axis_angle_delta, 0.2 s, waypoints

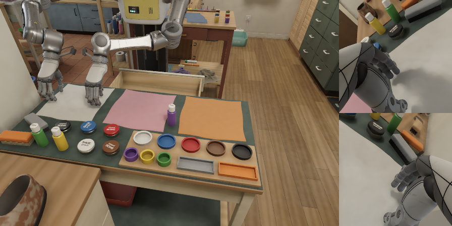R 775 -240 828, 0 0 -100, 100 -2 0, 53, tips 13 16 134, 25 85 135, 7 86 136, -11 86 131. L 779 -50 829, 0 0 -100, -100 2 0, 53, tips 13 -16 134, 25 -86 135, 6 -85 135, -11 -86 131. Base. Camera 1505 383 1376, -77 -12 -63, -15 99 0

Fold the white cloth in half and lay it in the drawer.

right position: 0.0 0.0 -0.7; rotation: -0.26 -0.95 -0.16 0.1; gripper: 5.3; thumb: 0.0 0.1 0.0; index: 0.0 -0.1 0.0; middle: 0.0 -0.1 0.0; ring: 0.0 -0.1 0.0
left position: 0.0 0.0 -0.8; gripper: 5.3; thumb: 0.0 0.0 0.0; index: 0.0 0.0 0.0; middle: 0.0 -0.1 0.0; ring: 0.0 0.0 0.0
base: -0.1 -0.1 0.0
